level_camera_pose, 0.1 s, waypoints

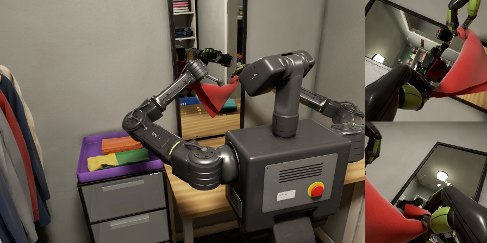R 232 354 1321, -67 43 60, -31 -90 29, 0, tips 16 44 122, 22 57 125, 4 55 124, -13 52 121, -27 54 109. L 34 325 1212, -30 71 64, -38 53 -76, 0, tips 14 -48 121, 23 -55 126, 5 -52 126, -13 -47 122, -27 -49 109. Base. Camera 1580, -2 40 92, 100 6 0
R558589580433543560469410529000t500500500i500500500m500500500r500500500l500500500 L509581553470571564462553424000t500500500i500500500m500500500r500500500l500500500 B500500500

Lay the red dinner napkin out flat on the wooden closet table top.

R558588580433543560469410529000t501509496i499492497m500499499r500501500l500501500 L508579553467570564462552424000t506475486i497518491m500511494r500499500l500499500
